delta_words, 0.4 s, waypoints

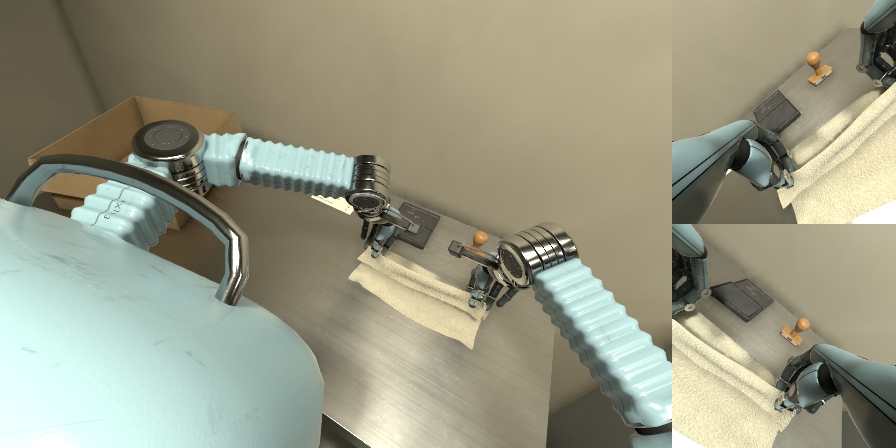R 321 516 362, -18 94 -29, 50 34 80, 0, tips 16 83 125, 25 97 127, 7 97 127, -11 93 123, -28 95 106. L 136 516 477, -18 94 -29, -50 -34 -80, 0, tips 16 -82 125, 24 -97 127, 6 -98 126, -11 -96 122, -27 -99 107. Camera 1462, 6 68 73, 100 -9 0

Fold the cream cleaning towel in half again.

R left 4 down 3 near 4 tipnear 2 tipleft 1t501504499i500497499m499498499r500501500l500501500 L left 4 down 4 near 5 tipnear 2 tipleft 1t500499500i500501500m500500500l500500500
